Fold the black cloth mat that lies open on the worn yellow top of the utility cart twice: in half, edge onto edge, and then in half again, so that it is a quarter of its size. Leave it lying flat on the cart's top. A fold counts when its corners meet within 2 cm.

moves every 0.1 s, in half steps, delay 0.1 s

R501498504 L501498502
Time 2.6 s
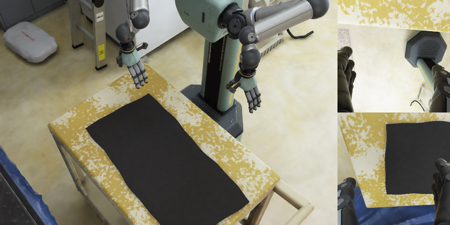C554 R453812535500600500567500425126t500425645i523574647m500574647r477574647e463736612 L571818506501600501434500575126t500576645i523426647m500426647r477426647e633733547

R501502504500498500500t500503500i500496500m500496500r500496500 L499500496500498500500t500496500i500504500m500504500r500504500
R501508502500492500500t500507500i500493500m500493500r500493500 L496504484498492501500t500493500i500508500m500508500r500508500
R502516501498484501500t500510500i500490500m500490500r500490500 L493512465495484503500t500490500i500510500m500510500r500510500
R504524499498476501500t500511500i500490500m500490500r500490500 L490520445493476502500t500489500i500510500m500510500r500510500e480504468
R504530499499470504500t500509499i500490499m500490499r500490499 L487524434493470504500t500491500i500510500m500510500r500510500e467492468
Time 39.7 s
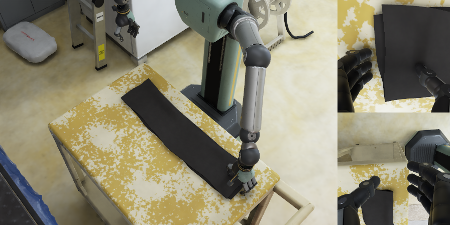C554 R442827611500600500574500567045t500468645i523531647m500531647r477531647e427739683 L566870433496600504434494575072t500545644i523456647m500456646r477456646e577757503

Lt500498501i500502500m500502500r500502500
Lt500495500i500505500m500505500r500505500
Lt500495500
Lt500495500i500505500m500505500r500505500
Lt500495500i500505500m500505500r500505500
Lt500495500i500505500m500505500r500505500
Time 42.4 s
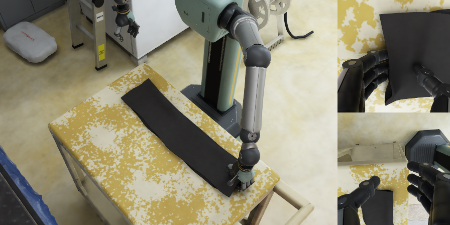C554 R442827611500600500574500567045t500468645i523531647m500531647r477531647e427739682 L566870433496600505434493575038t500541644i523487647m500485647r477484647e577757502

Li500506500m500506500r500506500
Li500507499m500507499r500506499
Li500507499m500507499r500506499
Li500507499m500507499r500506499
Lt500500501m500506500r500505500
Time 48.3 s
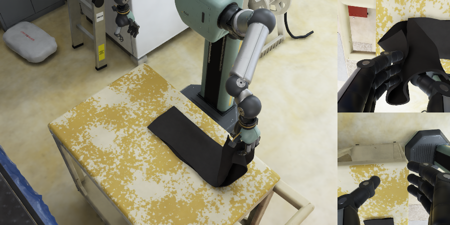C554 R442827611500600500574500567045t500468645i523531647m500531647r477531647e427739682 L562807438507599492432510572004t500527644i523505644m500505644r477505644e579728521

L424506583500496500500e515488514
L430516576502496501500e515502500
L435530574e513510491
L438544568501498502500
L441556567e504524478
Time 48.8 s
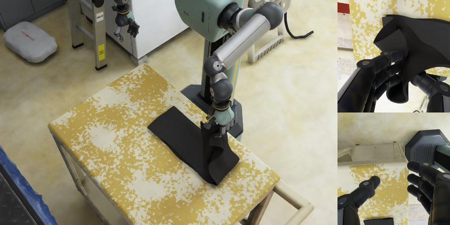C554 R442827611500600500574500567045t500468645i523531647m500531647r477531647e427739682 L542812459508599492430511570004t500527644i523505644m500505644r477505644e585726523

L443564567e500534469
L443568566502498501500e487532470
L442566563e480532468
L443564566e474536466
L443566567e464532472
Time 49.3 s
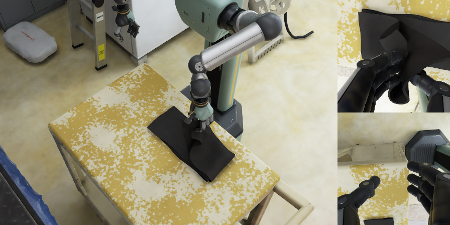C554 R442827611500600500574500567045t500468645i523531647m500531647r477531647e427738682 L524831478508599493429511569004t500527644i523505644m500505644r477505644e582736515

L444564564499498502500e457536474
L449560559e457540474
L454558554e454534479
L461552545
L469550537
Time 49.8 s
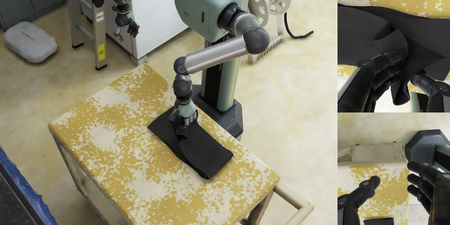C554 R442827611500600500574500567045t500468645i523531647m500531647r477531647e427739682 L510848494508599492428511569004t500527644i523505644m500505644r477505644e570744509

L476544529
L478540527
L481534524
L487524517
L493514511
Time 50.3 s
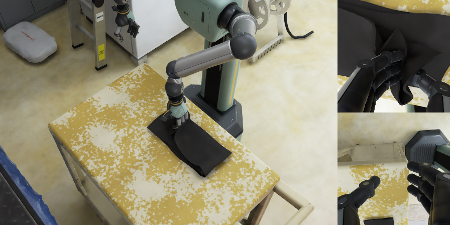C554 R442827611500600500574500567045t500468645i523531647m500531647r477531647e427739683 L504859500507599492428511569004t500527644i523505644m500505644r477505644e563747508

hold
hold
hold
L502496501
L504482499
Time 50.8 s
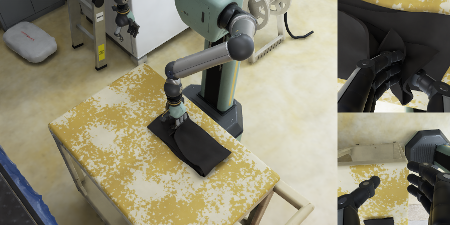C554 R442827611500600500574500567045t500468645i523531647m500531647r477531647e427739683 L503861501507599492428511569004t500527644i523505644m500505644r477505644e561748508

L505464497e516490502
L508440494e529494500
L511422490502498501500e532488502
L511416489e528474510
L509418490e519468515
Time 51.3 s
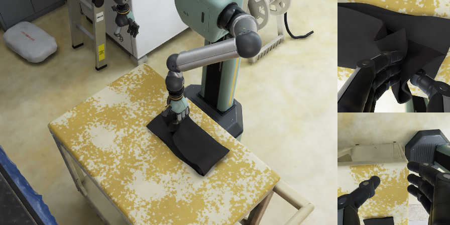C554 R442827611500600500574500567045t500468645i523531647m500531647r477531647e427739683 L505847499507600493428510568004t500527644i523505644m500505644r477505644e568745509

R501500502 L505436495
L501462502
L491502512
L482538520
L481556524
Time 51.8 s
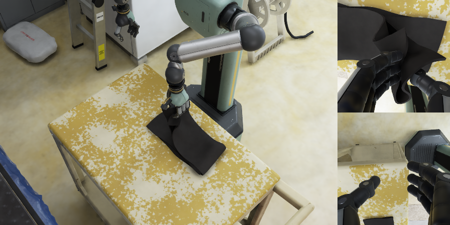C554 R442827612500600500574500567045t500468645i523531647m500531647r477531647e427738682 L504838500507600493428510568004t500526644i523505644m500505644r477505644e570740512

L481556524
L487554519
L490550516e474530489
L493548512e478530488
L495546509e480526490
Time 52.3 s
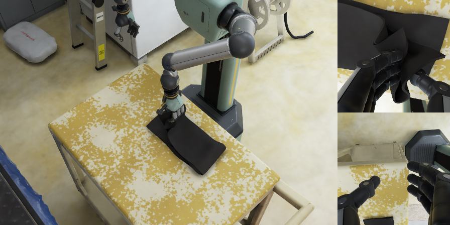C554 R442827612500600500574500567045t500468645i523531647m500531647r477531647e427739682 L500853505507599493428510568004t500526643i523505644m500505644r477505644e562746509

L496536507e483520493
L498526508
L501512504
hold
hold
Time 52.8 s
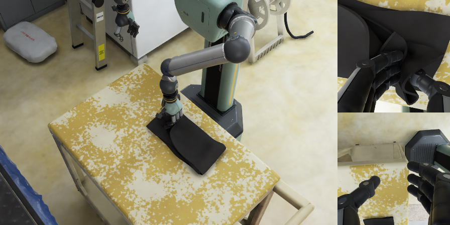C554 R442827612500600500574500567045t500468645i523531647m500531647r477531647e427739683 L499861506507600493428510568004t500526643i523505644m500505644r477505644e558751507

hold
hold
L508482494
L517464484
L528442472
L536426466
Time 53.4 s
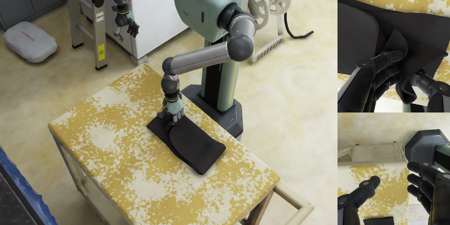C554 R442827611500600500574500567045t500468645i523531647m500531647r477531647e427739683 L501856503507600493428510568004t500526643i523505644m500505644r477505644e561749508

L537420462e549472509
L537422462498500499500e545478510
L540424459e543476511
L543428456e538478512
L549432449e534472519
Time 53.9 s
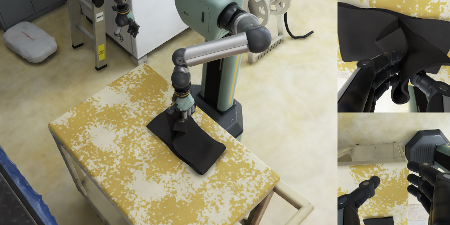C554 R442827611500600500574500567045t500468645i523531647m500531647r477531647e427738682 L513833491507600493427510568004t500526643i523505644m500505644r477505644e578740511

L557438443e532466527
L557440441e525464530
L557440441e517464529
L557442443498502499500
L549450449
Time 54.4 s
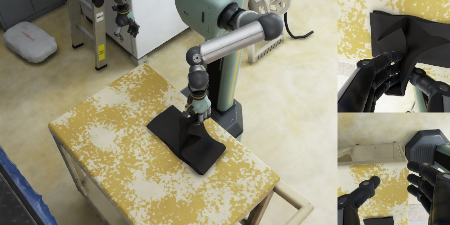C554 R442827611500600500574500567045t500468645i523531647m500531647r477531647e427739682 L528817475506600493428509569004t500526643i523505644m500505644r477505644e587731519

L523472477e490484514
L494494509
L466512541
L449524561500498500500
L443532566
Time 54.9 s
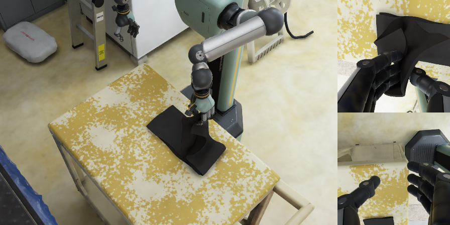C554 R442827611500600500574500567045t500468645i523531647m500531647r477531647e427739682 L526815476507599492428510569004t500526643i523505644m500505644r477505644e586729521

L444536562
L450544557
L455552552e464522480
L460556547e467536468
L463556544e465538470
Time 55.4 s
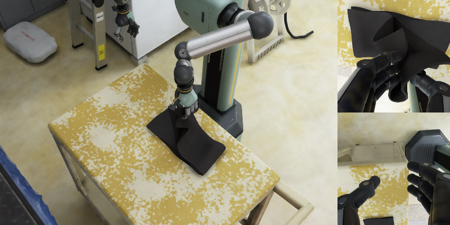C554 R442827611500600500574500567045t500468645i523531647m500531647r477531647e427739682 L512828492507599492428511568004t500526643i523505644m500505644r477505644e577732518

L469558539e463532478
L475556533e466536479
L478556529e467544475
L479554523e468538479
L484554521e469530485
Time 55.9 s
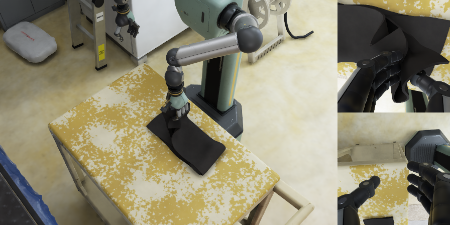C554 R442827611500600500574500567045t500468645i523531647m500531647r477531647e427739683 L504844500507599492428511568004t500526643i523505644m500505644r477505644e568741511

L488552515
L493550512
L495546511
L495538509
L497524505
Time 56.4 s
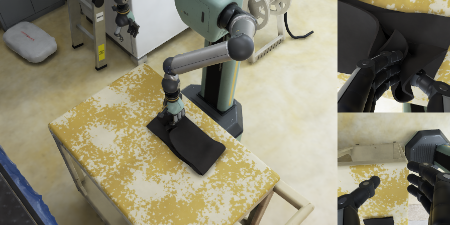C554 R442827611500600500574500567045t500468645i523531647m500531647r477531647e427739683 L501858504507599492428510568004t500526643i523505644m500505644r477505644e561748508

L499512502
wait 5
L502500501
hold
hold
L502500501
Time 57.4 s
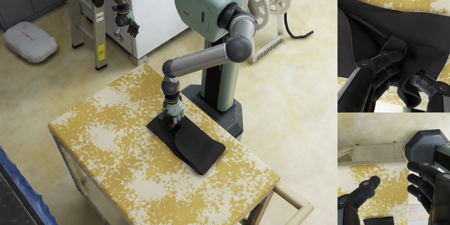C554 R442827611500600500574500567045t500468645i523531647m500531647r477531647e427739683 L500861504507599492428510568004t500526643i523505644m500505644r477505644e560750507

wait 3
L499502504t500484495i500506497m500506497r500506497
L496504507t500491498i500493501m500493501r500493501
L493506511t500502501i500480502m500476503r500480502
L493508512t500509501i500467502m500471502r500467502
L493506511t500512502i500471501m500468501r500470501
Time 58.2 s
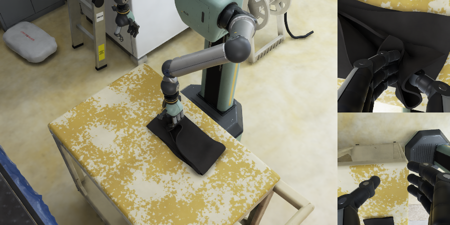C554 R442827611500600500574500567045t500468645i523531647m500531647r477531647e427739682 L499862505507599492428510568008t500524643i523498646m500498645r477498645e558750508

L494502507i500476499m500479500r500481500
L497500505500498500500t500505501i500485499r500489500
L497500505t500501500i500494500m500496500
L497498505e494508498
L497498505e495510497
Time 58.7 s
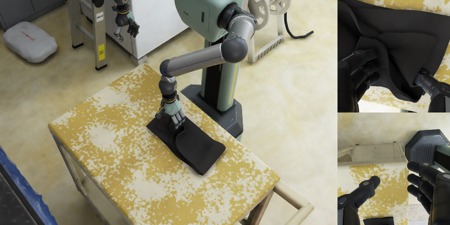C554 R442827611500600500574500567045t500468645i523531647m500531647r477531647e427739683 L497863507507599492427510568050t500535645i523466646m500467646r477468647e556751508

L498500506i500501501e495508497
L497500505i500501500e494508498
L497500505i500501500e494508498
L497498505e494508498
L498498506
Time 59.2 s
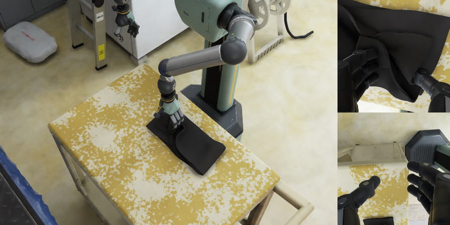C554 R442827611500600500574500567045t500468645i523531647m500531647r477531647e427739683 L496863508507599492427510568050t500534645i523467647m500467647r477467647e555753507

L499500504
hold
L501500502i500501500
hold
hold
L493498504503500503500
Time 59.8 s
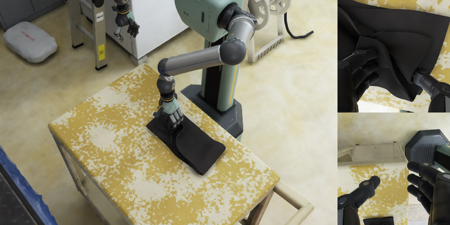C554 R442827611500600500574500567045t500468645i523531647m500531647r477531647e427739683 L496863509507599492427510568050t500534645i523467647m500467647r477467647e555753507

L481496507504498507500
L472494511506496510500
L463494515509494513500i500501500
L459492514510494515500
L458490511510494517500m500502500
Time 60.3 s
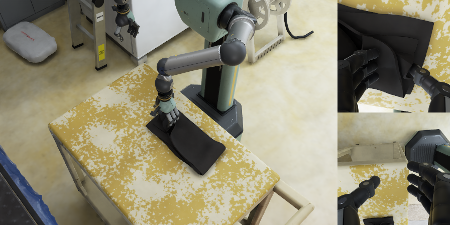C554 R442827612500600500574500567045t500468645i523531647m500531647r477531647e427739683 L488862511499600498424501565051t500534645i523468646m500466647r477467647e555754507

L459488508511492520500i500499500m500502500
L459482508511492520500m500501500e513518489
L467466506508496515500e512506495
L478448504506498510500m500499500e512490501
L493432502e515478506
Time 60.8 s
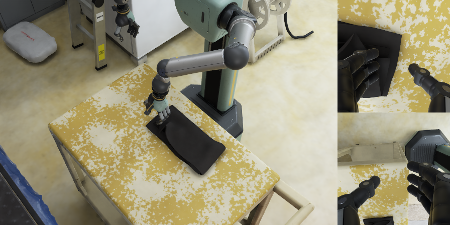C554 R442827611500600500574500567045t500468645i523531647m500531647r477531647e427739683 L478858513485599506422485561049t500534645i523467646m500468647r477467647e558756505

L513428497
L544438483499500496500
L572446472498500491500
L588450464496500491500
L594452465496500491500e565484505
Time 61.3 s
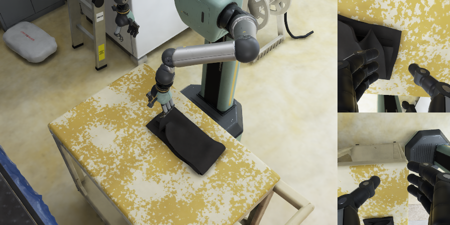C554 R442827612500600500574500567045t500468645i523531647m500531647r477531647e427739683 L485841510486599506421485560050t500534645i523467646m500467647r477467647e568749507

L594454465495500488500
L592454465495500488500e553468520
L590454464495500486500e548456531
L588452466495500488500e544450539
L574460472496500491500e531456537
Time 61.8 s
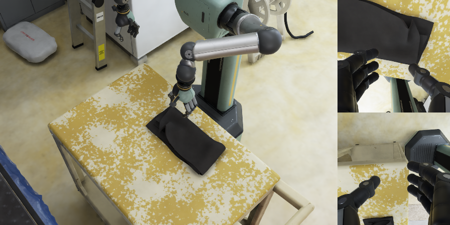C554 R442827611500600500574500567045t500468645i523531647m500531647r477531647e427739682 L510828500495600502421495561050t500534645i523467646m500467647r477467647e587741511

L555472482498500493500e518472526
L529486491e503488511
L509494498499500498500e493496502
hold
L499500502
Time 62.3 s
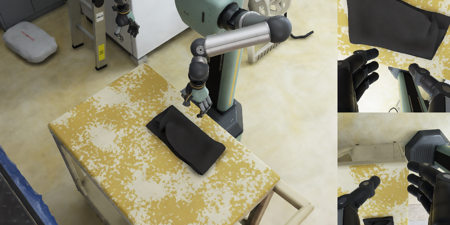C554 R442827611500600500574500567045t500468645i523531647m500531647r477531647e427739682 L522822495499600500420499561050t500534645i523467646m500467647r477467647e593735517

L499500502t500502500i500498500m500499500r500498500
L496504501502494499500t500505500i500495500m500495500r500495500
L490508499502484499500t500509500i500491500m500492500r500491500
L484514500505476497500t500511500i500489500m500489500r500489500
L479520501507470498500t500512500i500488500m500488500r500488500
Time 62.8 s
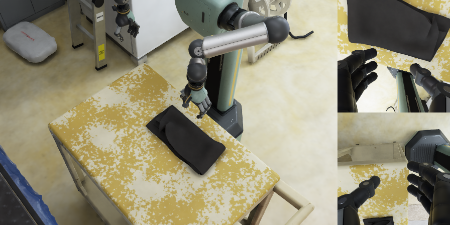C554 R442827611500600500574500567045t500468645i523531647m500531647r477531647e427739682 L521823495500600501417500556057t500538645i523463646m500463647r477463647e591736516

L476522498509466498500t500513500i500488500m500488500r500488500
L476522498509466498500t500510500i500491500m500491500r500491500
L475522500507464496500t500507500m500494500
L477522500507466496500
L477522500507466496500
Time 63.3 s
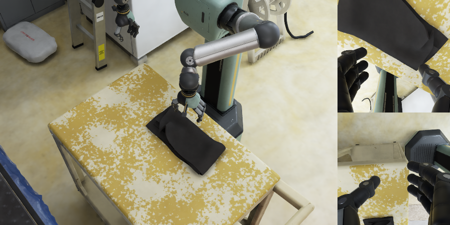C554 R442827611500600500574500567045t500468645i523531647m500531647r477531647e427739682 L514830494503599510403500524088t500553645i523448647m500448647r477448647e580739512

L478522498508466494500
L476522498506466493500
L475522500506466493500
L477522500506466493500
L478522498506468493500e464526486
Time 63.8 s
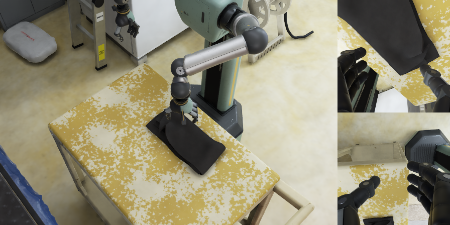C554 R442827611500600500574500567045t500468645i523531647m500531647r477531647e427739683 L507836493504598517400505495089t500554645i523447647m500447647r477448647e572743510

L478522498506468493500
L478522498506466491500
L478522498506466491500
L475522500506466491500
L476522498507468489500
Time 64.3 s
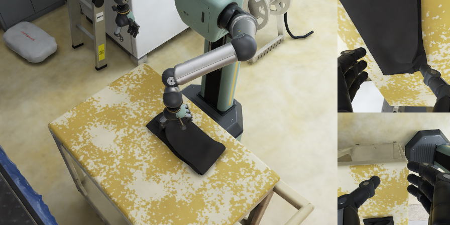C554 R442827611500600500574500567045t500468645i523531647m500531647r477531647e427739682 L501843493506597524408514465089t500554645i523447647m500447647r477448647e563749507

L478522498507468489500
L480524499505470489500e461546492
L483526502505474491500e469560485
L492536506503482495500e480546489
L500544508501492496500e489524495
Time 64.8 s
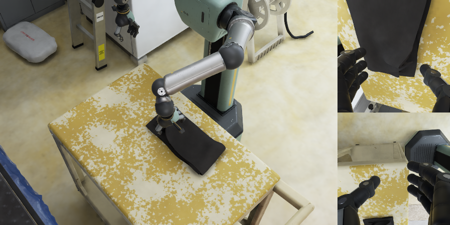C554 R442827611500600500574500567045t500468645i523531647m500531647r477531647e427739683 L494849492507595532423526441089t500554645i523447647m500447647r477448647e553759505

L505546512e495516497
L507544512500500500500e499510498
L506536510e496506499
L504526507e496502501
L503514505
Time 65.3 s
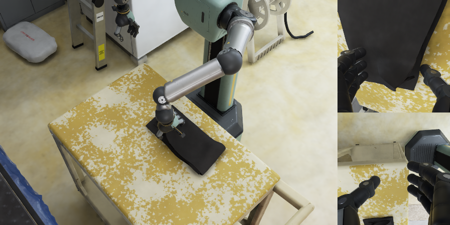C554 R442827611500600500574500567045t500468645i523531647m500531647r477531647e427739683 L495861494508594533426528438089t500554645i523447647m500447647r477447647e552763504

hold
hold
hold
L507498506
L511498513
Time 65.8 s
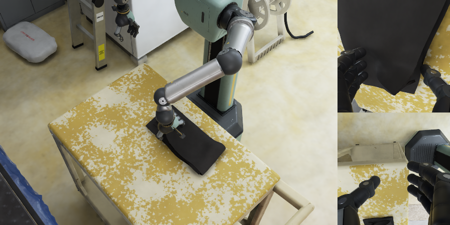C554 R442827611500600500574500567045t500468645i523531647m500531647r477531647e427739683 L495863495508594533426527438089t500554645i523447647m500447647r477447647e552763504

L517500521502500499500
L520500526
L519500528
L516500527502500501500
L503498528507500504500
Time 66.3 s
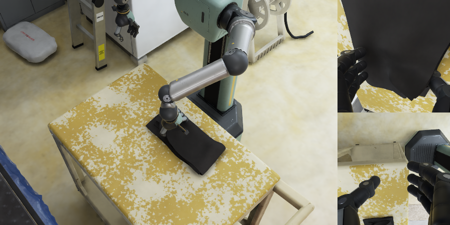C554 R442827611500600500574500567045t500468645i523531647m500531647r477531647e427739683 L499864501508594534426528439090t500554645i523447647m500447647r477447647e557762503

L488498528511498507500
L478498527511498507500
L474498528510498509500
L470498525510498509500e492506500
L469496525508498510500e491500502
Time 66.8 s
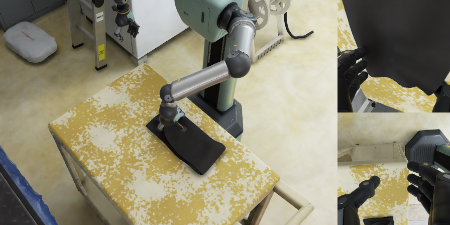C554 R442827611500600500574500567045t500468645i523531647m500531647r477531647e427739683 L494864508502591542425529440090t500554645i523447647m500447647r477447647e560765502

L465496522506498510500e484498504
L463498521506498510500e482500504
L461498521508498510500e480500505
L457498520508498510500e480500505
L456496517506498510500e478500506
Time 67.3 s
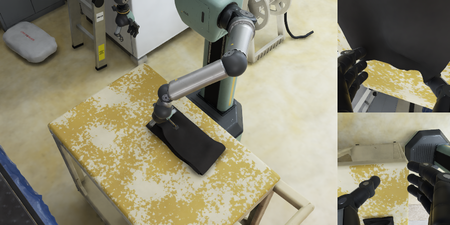C554 R442827611500600500574500567045t500468645i523531647m500531647r477531647e427739683 L484863514493588548424527441090t500554645i523447647m500447647r477447647e557764503

L458492516506498510500e482498506
L465472513503496511500e495490505
L480450513497496510500
L503436511490498506500
L525436509483498502500
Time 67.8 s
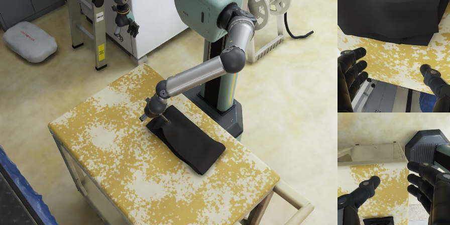C554 R442827611500600500574500567045t500468645i523531647m500531647r477531647e427739683 L475856517485586548423521439090t500554645i523447647m500447647r477447647e555760504

L547446509475498500500
L565456511468498496500
L572460511465498493500
L570464508467500491500e542456522
L558470507473500493500
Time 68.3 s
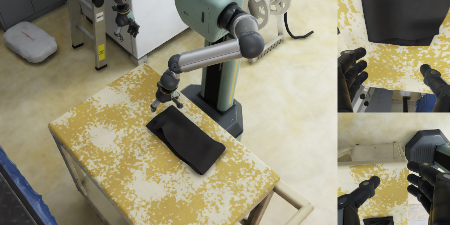C554 R442827612500600500574500567045t500468645i523531647m500531647r477531647e427739683 L492842519487597520425504434090t500554645i523447647m500447647r477447647e573744509

L542478507481500495500
L522488504491500495500
L508496502497500497500
hold
hold
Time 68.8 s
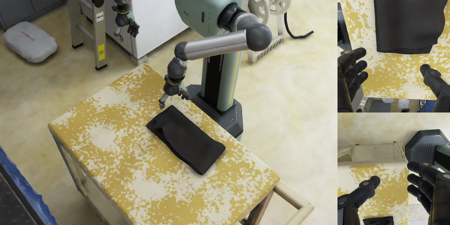C554 R442827611500600500574500567045t500468645i523531647m500531647r477531647e427739682 L497840519490599511425500434090t500554645i523447647m500447647r477447647e576740512

L493508496506504500500t500497500i500502500m500501500r500501500
L484518490513510497500i500501500m500500499r500500499
L474532483519516497500t500493500i500503500m500502500r500502500
L465540476523522498500t500499500i500501500m500501500r500501500
L463544476527524499500m500502500r500501500
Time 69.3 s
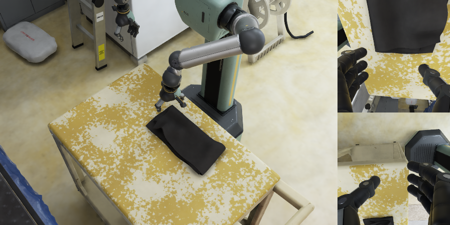C554 R442827611500600500574500567045t500468645i523531647m500531647r477531647e427739683 L493845517494597523419509441085t500551645i523449647m500448646r477448646e570743510

L465544476527522499500t500495500i500504500m500505500r500504500e425548488
L472544480521518499500t500501500i500501500m500501500r500502500e436564483
L482546489515514500500t500498500i500502500m500502500r500502500e452576479
L499548498507506498500t500502500i500499500m500499500r500499500e472564482
L509544505501502496500e486540490
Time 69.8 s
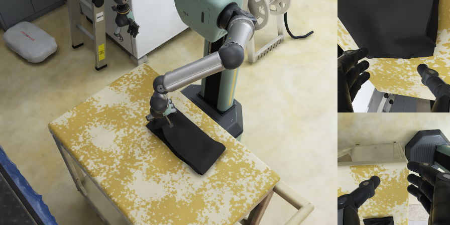C554 R442827611500600500574500567045t500468645i523531647m500531647r477531647e427739683 L485859512501590543411521459081t500550645i523451647m500451646r477451646e553760505

L516530510497500497500
L519516513494500498500
L521504514494500498500
L521502516496500499500
L517504513493500502500
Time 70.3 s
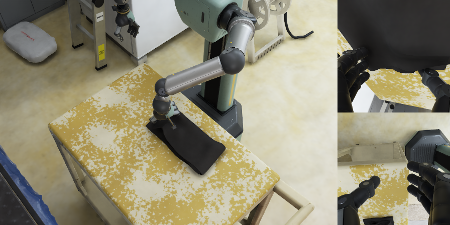C554 R442827612500600500574500567045t500468645i523531647m500531647r477531647e428739683 L490863515503592540411521459082t500551645i523451647m500451646r477450647e555762504

L512510507492498506500
L509514506492498508500
L505514505490498508500
L503510505492498508500
L503508505494498507500
